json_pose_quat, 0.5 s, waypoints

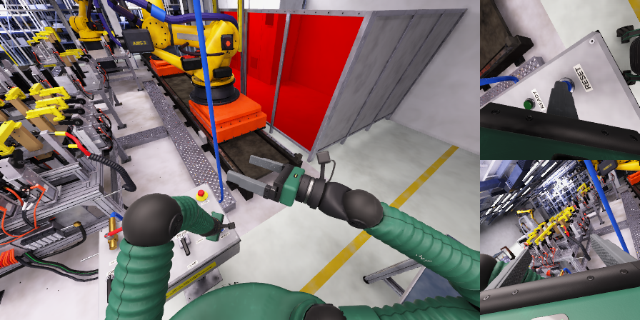R 398 -81 1438, 64 76 -7, 71 -63 -33, 110. L 473 15 943, 36 -16 -92, -84 37 -40, 0. Camera 112 -18 1747, 71 -13 -69, -18 -98 0
{"right": {"position": [0.398, -0.081, 1.438], "rotation": [0.386, -0.706, -0.192, -0.562], "gripper": 0.110}, "left": {"position": [0.473, 0.015, 0.943], "rotation": [0.110, -0.537, 0.819, -0.170], "gripper": 0.000}}

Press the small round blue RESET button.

{"right": {"position": [0.399, -0.081, 1.438]}, "left": {"position": [0.470, 0.018, 0.973], "rotation": [0.108, -0.537, 0.819, -0.168], "gripper": 0.022}}
